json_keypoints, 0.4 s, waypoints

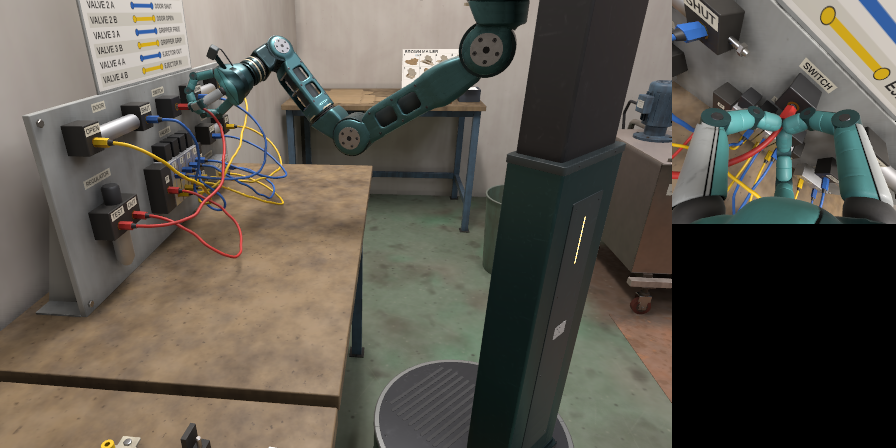R 540 457 1100, 49 76 -43, 85 -52 5, 4, tips 0 -12 135, 7 4 133, -10 6 135. Base. Camera -510 860 1290, 72 -56 -42, -62 -78 -2
{"arm": {"points": [481.2, 365.9, 1151.8, 529.5, 463.1, 1099.3, 550.3, 450.5, 1100.7], "thumb": [0.0, -12.4, 134.9], "index": [6.8, 3.9, 132.8], "middle": [-9.7, 5.6, 134.7]}, "base": [0.0, 0.0, 0.000]}

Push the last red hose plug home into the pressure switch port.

{"arm": {"points": [495.9, 378.5, 1152.1, 545.7, 475.0, 1099.9, 564.0, 463.8, 1101.1], "thumb": [0.0, -10.2, 134.5], "index": [7.1, 4.5, 134.0], "middle": [-7.4, 4.4, 133.6]}, "base": [0.0, 0.0, 0.001]}
